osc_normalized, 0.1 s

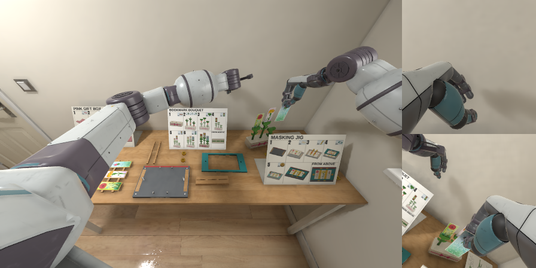R 801 -177 432, 12 4 -99, 89 43 13, 0, tips 21 49 153, 29 64 154, 6 65 154. L 952 145 400, 55 -4 -84, -68 -60 -42, 26, tips 21 -35 153, 30 -81 154, 6 -81 154. Base. Head 19 42. Camera 113 27 752, 71 24 -66, 33 -95 0

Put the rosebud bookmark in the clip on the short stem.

[0.137, -0.071, -0.031, 0.000, 0.000, 0.000, 1.00, 0.000, 0.000, 0.000, 0.000, 0.000, 0.000, 0.000, 0.000, 0.000, 0.000, 0.000, 0.000, 0.000, 0.000, 0.000, 0.56, 0.000, 0.000, 0.000, 0.000, 0.000, 0.000, 0.000, 0.000, 0.000, 0.000, 0.000, 0.000, 0.000, 0.000]
